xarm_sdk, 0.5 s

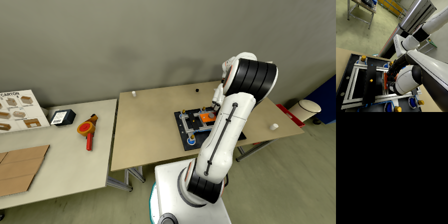R 414 -290 136, 0 -1 -100, -89 46 0, 19, tips 18 46 176, 34 82 177, 9 91 179, -14 60 80, -31 60 73. Base. Camera 16 140 726, 62 -12 -78, -19 -98 0
arm.set_servo_cartesian([413.9, -289.6, 136.2, 180.0, -0.5, -117.7])
arm.set_gripper_position(121)
arm.move_thumb(18.4, 46.1, 175.6)
arm.move_index(34.3, 82.4, 177.1)
arm.move_middle(9.2, 91.2, 178.8)
arm.move_ring(-14.4, 59.5, 80.0)
arm.move_little(-31.0, 59.6, 72.7)
base.move(0.0, 0.0, 0.0)

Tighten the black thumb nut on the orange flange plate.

arm.set_servo_cartesian([416.6, -287.2, 160.0, 179.9, -0.4, -116.0])
arm.set_gripper_position(189)
arm.move_thumb(19.2, 39.9, 176.1)
arm.move_index(34.3, 91.4, 177.5)
arm.move_middle(8.4, 95.9, 178.1)
arm.move_ring(-14.0, 57.5, 82.6)
arm.move_little(-30.2, 58.0, 74.7)
base.move(0.1, 0.0, 0.0)
